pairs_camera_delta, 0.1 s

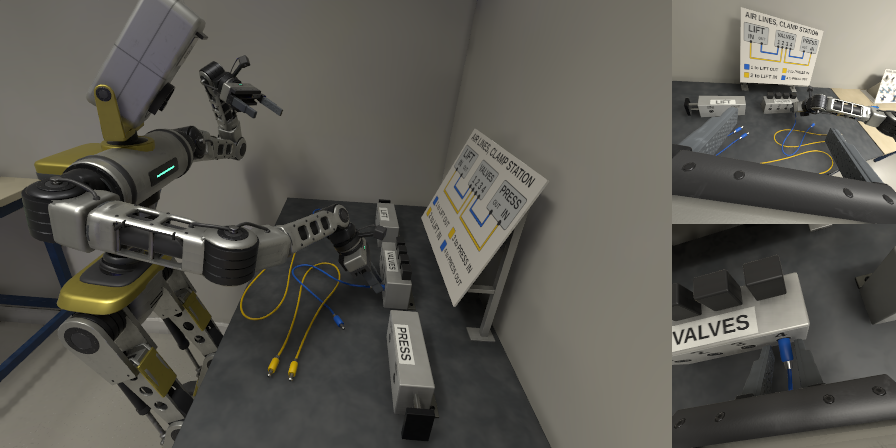R 103 149 888, 53 77 35, -6 45 -89, 26. L -197 -316 996, 79 58 -21, -45 31 -84, 110. Base. Camera 581, 5 -89 -45

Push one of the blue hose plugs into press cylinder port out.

R: position x=-2 y=-2 z=-1 | L: position x=+0 y=+0 z=+0 | base forward=+0 left=+0 turn_left=+0.0
